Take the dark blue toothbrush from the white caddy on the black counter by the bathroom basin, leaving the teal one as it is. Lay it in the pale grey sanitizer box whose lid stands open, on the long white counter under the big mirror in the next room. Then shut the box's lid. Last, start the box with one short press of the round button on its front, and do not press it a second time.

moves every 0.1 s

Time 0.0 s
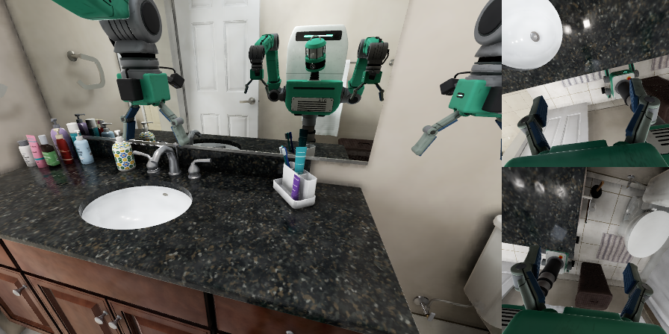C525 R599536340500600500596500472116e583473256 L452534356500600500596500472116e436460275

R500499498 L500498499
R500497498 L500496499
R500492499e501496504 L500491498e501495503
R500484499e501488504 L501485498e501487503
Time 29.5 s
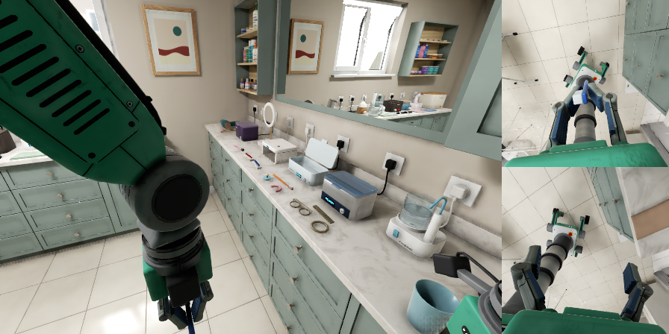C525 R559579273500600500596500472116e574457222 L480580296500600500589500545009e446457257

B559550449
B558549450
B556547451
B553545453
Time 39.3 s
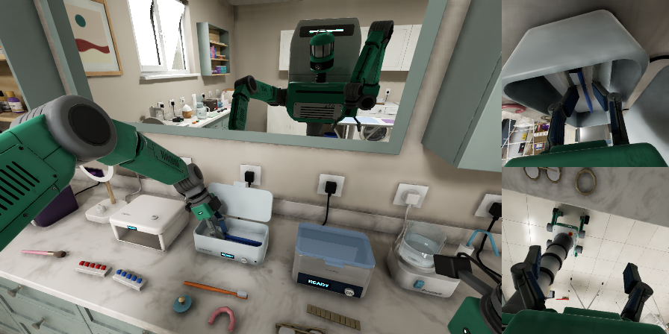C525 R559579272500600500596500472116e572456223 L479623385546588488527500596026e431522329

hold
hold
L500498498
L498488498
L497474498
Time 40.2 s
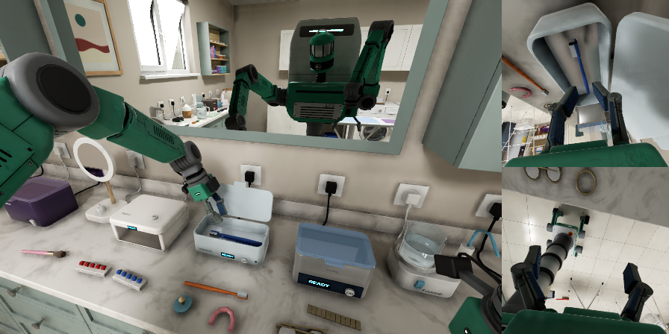C525 R559579272500600500596500472116e573456223 L479603386543590492527496596026e430509324

L514447506509499505500
L516447507510500505500
L518452513512500506500
L520460521513499507500
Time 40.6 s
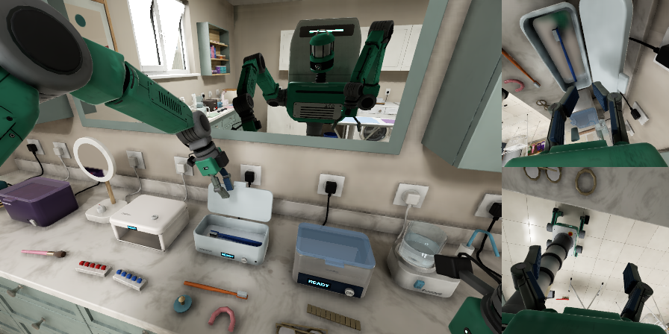C525 R559579272500600500596500472116e572456223 L485583391536593506527483595026e437495317

L523475530513498507500
L523489535512497507500
L519499533510497506500
L514501525508498505500
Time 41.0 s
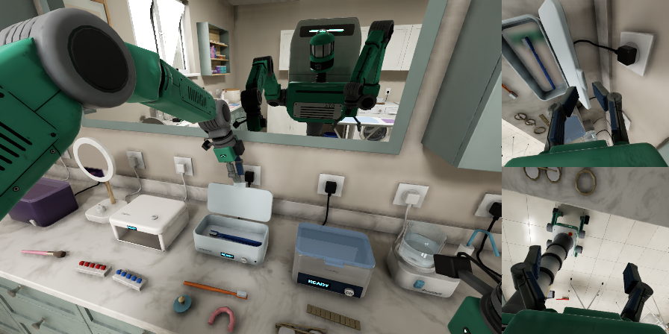C525 R559579272500600500596500472116e572456223 L493579404527594521526472592026e450498317

L507500513505499503500
hold
hold
hold
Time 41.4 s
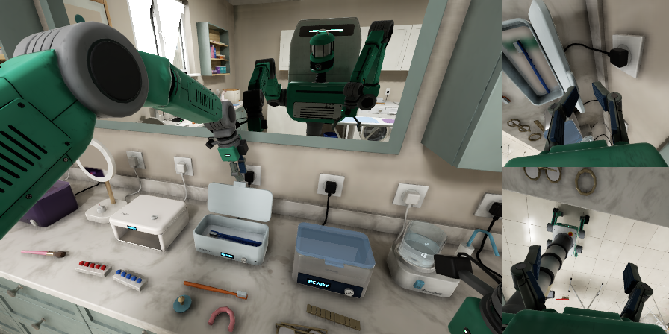C525 R559579272500600500596500472116e572456223 L495579407525594524526469592026e454500317

hold
L500499499
L499504497
L498512494501500500500
L497518491
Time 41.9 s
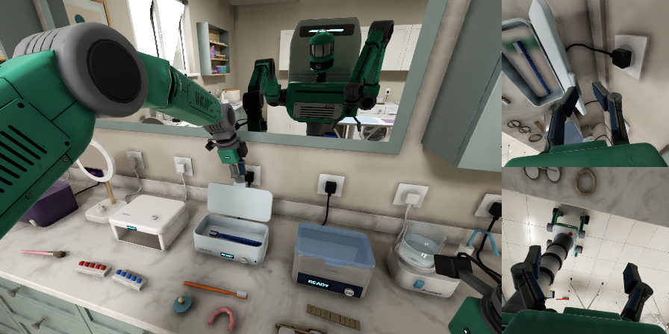C525 R559579272500600500596500472116e572456223 L494582406525594525526469592026e453500317

L496520490
L494515484503500499500
L493506476508501498500
L491497469511501497500
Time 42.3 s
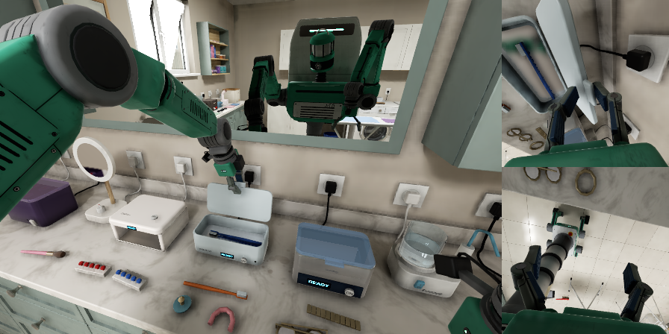C525 R559579272500600500596500472116e572456222 L492588400526592530526464590026e451495314

L491497465512500496500
L491501466512500496500
L491506467511500497500
L491510470511500497500
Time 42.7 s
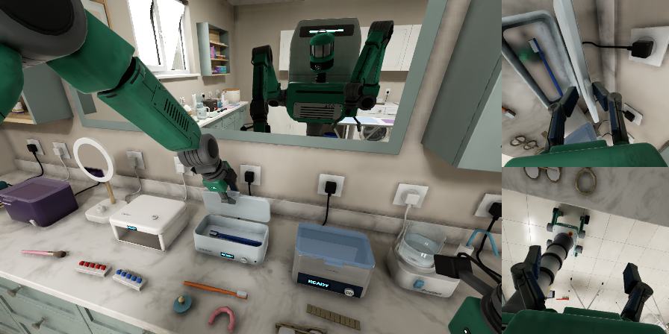C525 R559579272500600500596500472116e572456223 L488589387531584545524448582026e444484308

L492513471512500497500
L493517472512500497500e488503504
L493519474512500496500e491509509
L494522477512500496500e493515514
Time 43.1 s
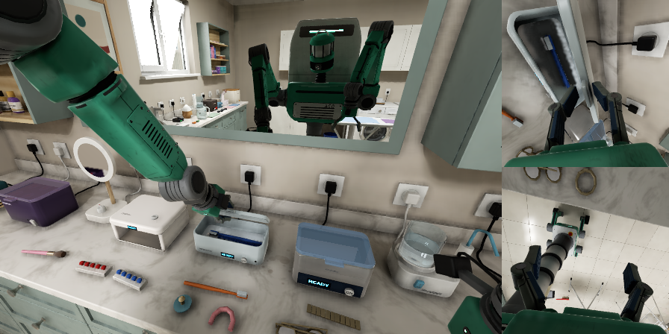C525 R559579272500600500596500472116e572456223 L485596376535574558521434572026e438484309

L495525480512500496500e496522519
L496525484511500497500e498527521
L497524487511500497500e500529521
L498520490509500497500
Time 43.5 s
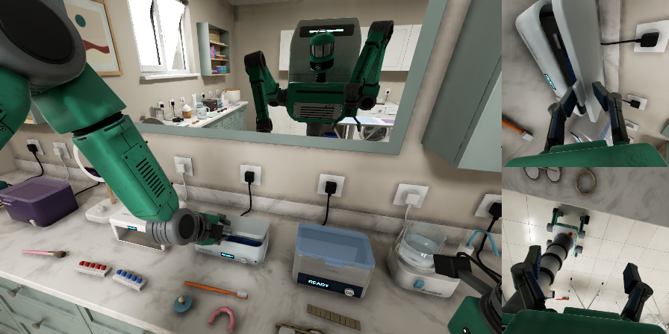C525 R559579272500600500596500472116e572456223 L483607369538562569517422560026e437494316

L498517491508500498500
L498514493507500498500
L498513492506500498500
L498510488504500499500
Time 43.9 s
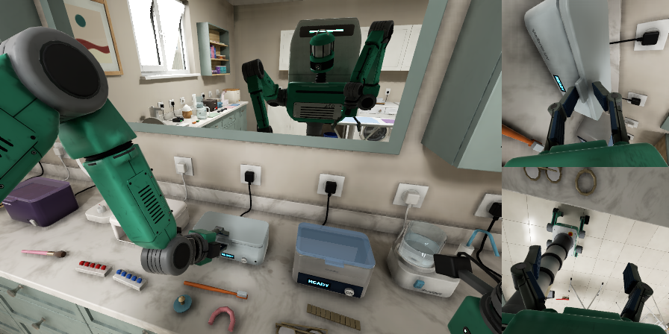C525 R559579272500600500596500472116e572456223 L482614366540553575515416552026e437503322

L496505480
L499505475498499502500
L505509476495496505500
L514515479492494508500
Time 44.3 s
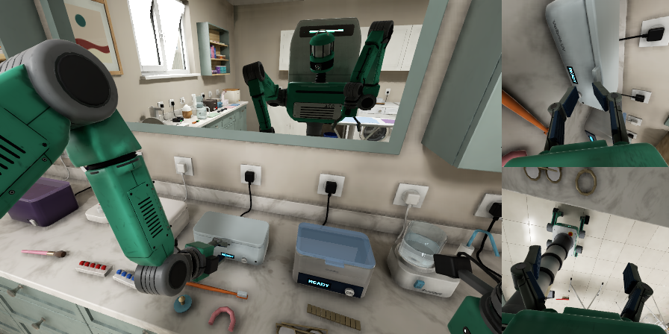C525 R559579272500600500596500472116e573456223 L482617358537555575516417554026e441505322

L520518483490492509500
L520517486490492509500e546500489
L516514487492494507500e538501490
L510508491495496505500
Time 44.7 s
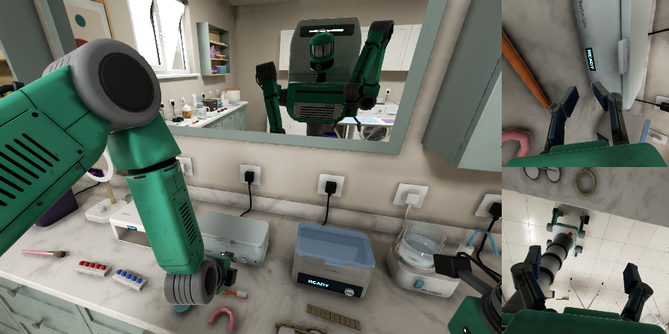C525 R559579272500600500596500472116e572456223 L489625353522568570519427565026e458505319

hold
hold
L499498500
hold
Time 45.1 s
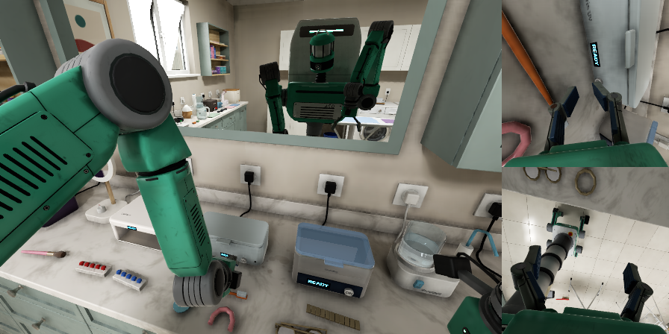C525 R559579272500600500596500472116e572456223 L490626352519570569519429567026e461505318

hold
hold
L499498500
hold
L499498500
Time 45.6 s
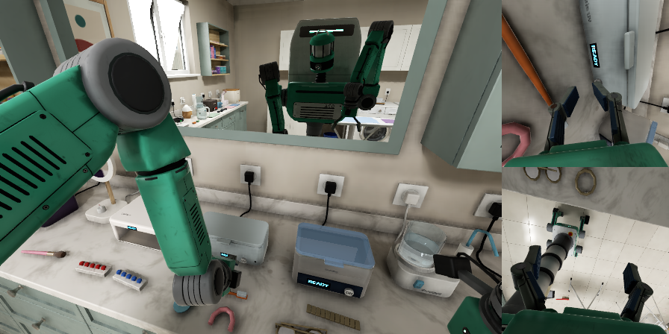C525 R559579272500600500596500472116e572456223 L490626352520570569519429567026e460505318

hold
hold
L502498500499501500474
L505498502
L507501504
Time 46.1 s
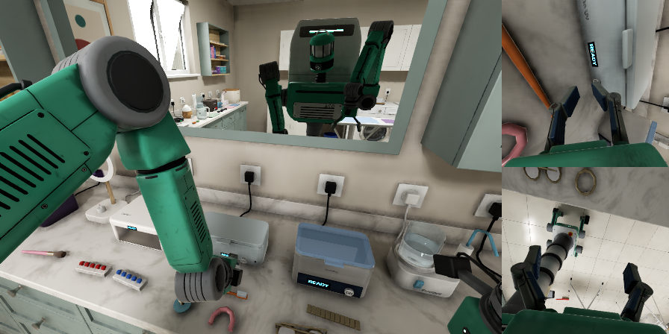C525 R559579272500600500596500472116e572456223 L491625353520571568520429568015e460505318

L507505504499500500500
L507508505
L507508506
L507506506
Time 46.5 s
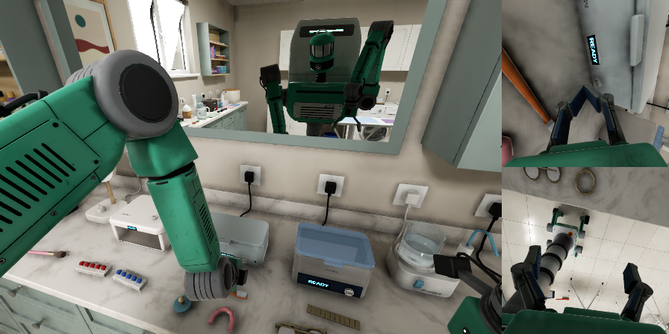C525 R559579272500600500596500472116e572456223 L494629355520571567520430568000e462508319

L507504507
L507501514
L506500518
L501498505
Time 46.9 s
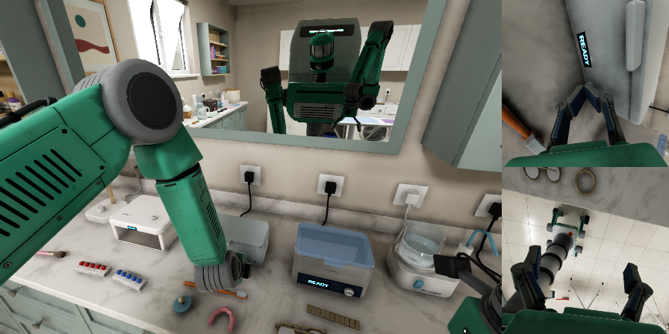C525 R559579272500600500596500472116e572456223 L497630361520571567520430568000e463510319

L495497486
L492494480
L490487484
L485472486e490474490
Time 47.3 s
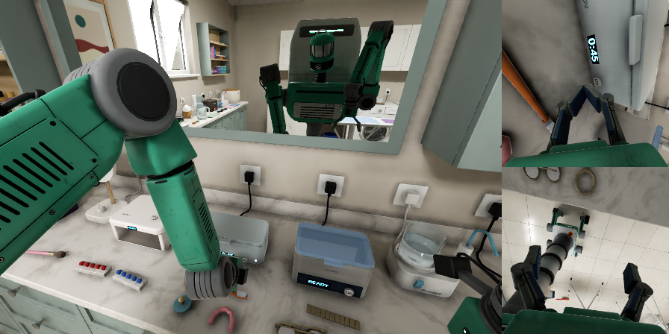C525 R559579272500600500596500472116e572456223 L493627355520571567520430568000e462507319

L481461485
L485469488
hold
hold
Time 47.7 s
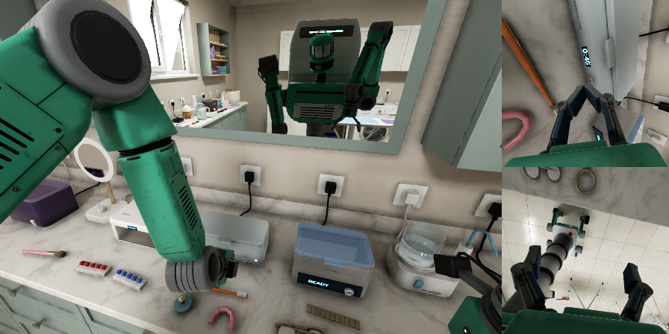C525 R559579272500600500596500472116e572456223 L489617351520571567520430568000e457496315

hold
hold
hold
L499498498
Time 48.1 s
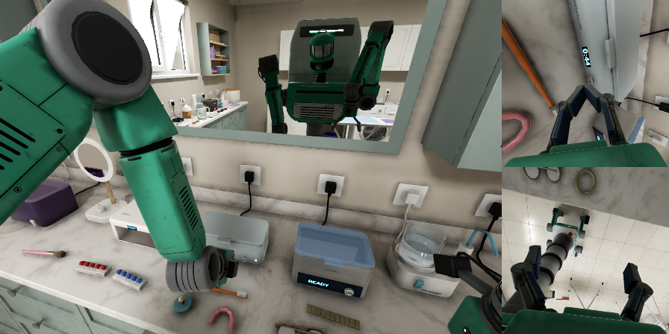C525 R559579272500600500596500472116e572456223 L489617351520571567520430568000e457497314

L500498498
hold
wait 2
L498487497500500500540
L496476493500500500540
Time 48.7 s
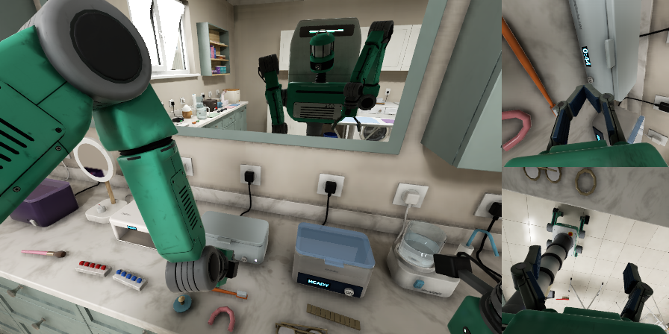C525 R559579272500600500596500472116e572456223 L489616351520571567520430569000e457495313

L494464488501500500540
L492459482501500500540
L490457478500500500540
L489461477500500500540e489464466
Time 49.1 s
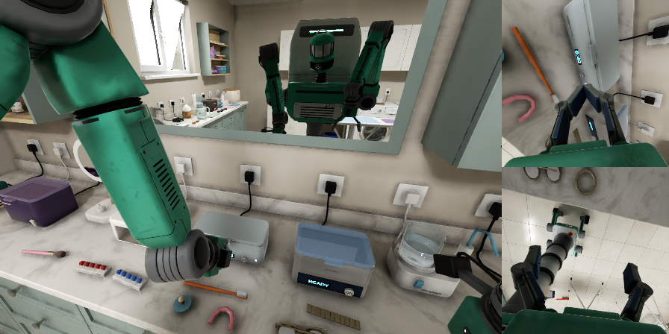C525 R559579272500600500596500472116e572456223 L485601344520571568520429568000e452481303

L490468481500500500540
L493477485500500500540
L497488492500500500540
L499496497500500500540
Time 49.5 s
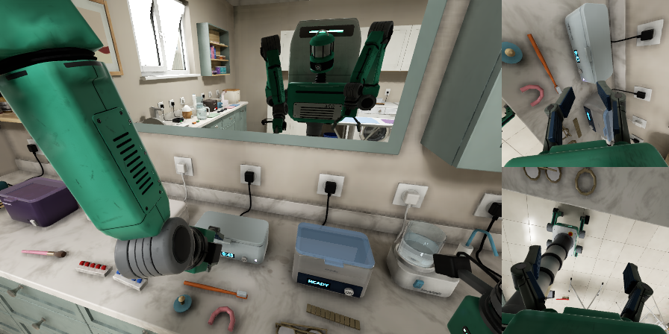C525 R559579273500600500596500472116e572457224 L482591339520571568520429568044e448472293

L500499500500500500540
L500499500500500500540
L500498499500500500535
hold
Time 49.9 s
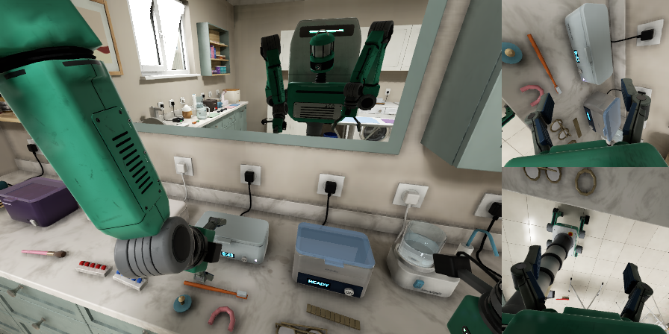C525 R559579273500600500596500472116e572456223 L482591339520571567520430568110e448472293

hold
hold
hold
hold
L500499499
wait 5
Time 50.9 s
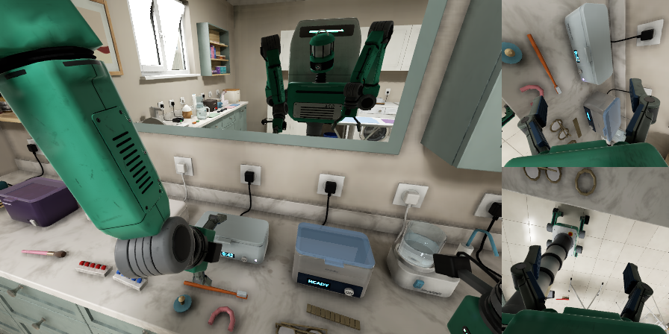C525 R559579273500600500596500472116e572456223 L483591339520571567520429568116e448472293

hold
hold
hold
hold
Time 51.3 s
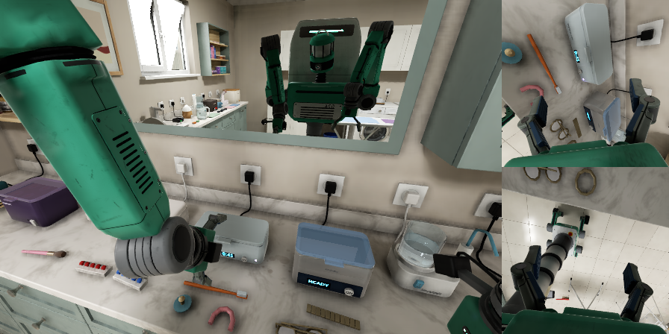C525 R559579272500600500596500472116e572456223 L483591339520571567520430568116e448472293

done
